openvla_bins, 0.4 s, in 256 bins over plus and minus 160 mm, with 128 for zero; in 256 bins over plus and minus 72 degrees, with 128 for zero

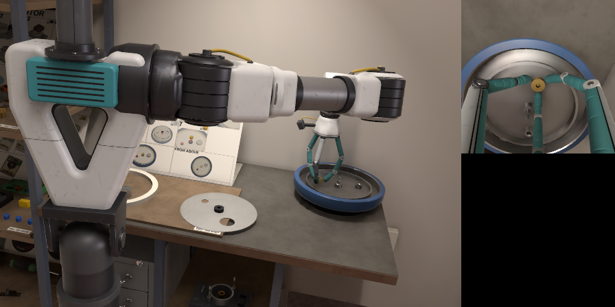R 275 75 1377, -8 92 38, 47 -30 83, 30, tips 0 -22 199, 19 11 199, -18 11 199. Base. Camera 633, 8 -92 -38

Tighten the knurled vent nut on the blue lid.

128 128 128 127 139 133 28 128 132 128 124 126 128 128 127 128 128 128 128
